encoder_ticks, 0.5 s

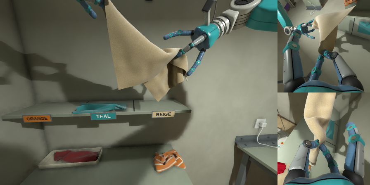R joints 69 56 -39 88 119 -71 54, 518 -140 1385, 8 82 -57, 99 -13 -6, 0, tips 0 -16 125, 75 0 122, 0 -7 116, -75 0 122. L joints 68 34 -10 127 67 -97 32, 419 81 1489, 58 -67 -47, -31 36 -88, 0, tips 0 4 125, 75 0 122, 0 -5 127, -75 0 122. Torso joints 678. Base. Head 0 12. Camera 169 0 1326, 98 0 -21, 0 -100 0
2834,2681,1599,3045,3405,1238,2658,0,0,-16,125,75,0,122,0,-7,116,-75,0,122,2824,2435,1935,3498,2813,945,2415,0,0,4,125,75,0,122,0,-5,127,-75,0,122,678,0,0,2048,2047,2186

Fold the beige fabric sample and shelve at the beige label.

2826,2664,1593,3042,3394,1254,2655,0,0,16,101,75,0,121,0,-31,92,-76,0,122,2824,2436,1935,3497,2813,945,2414,0,0,-28,97,76,0,121,0,44,82,-75,0,122,678,0,0,2048,2047,2187
